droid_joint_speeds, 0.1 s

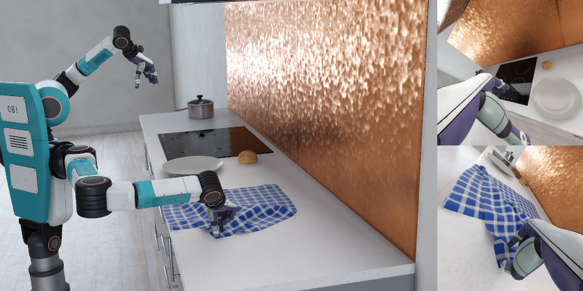R joints 96 131 -93 96 124 -64 -61, 193 -636 926, 5 1 -100, 96 28 6, 11, tips 15 26 121, 15 69 123, 7 36 87, -9 31 78, -18 32 70. L joints 128 4 -70 61 76 -105 54, 560 -53 1315, 0 0 -100, -100 0 0, 93, tips 15 10 122, 21 -103 119, 4 -105 123, -13 -106 119, -28 -102 98. Torso joints 334. Camera -1073 -1524 1615, 79 55 -26, 56 -83 -5

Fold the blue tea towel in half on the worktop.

[0.00, 0.00, 0.00, 0.00, 0.00, 0.00, 0.00, 0.93, 0.005, 0.018, -0.008, 0.005, -0.016, -0.005, 0.000, 0.000, 0.000, 0.000, 0.000, 0.000, 0.000, 0.000, 0.000, 0.00, 0.00, 0.00, 0.00, 0.00, 0.00, 0.00, 0.00, 0.000, 0.000, 0.000, 0.000, 0.000, 0.000, 0.000, 0.000, 0.000, 0.000, 0.000, 0.000, 0.000, 0.000, 0.000, 0.000]
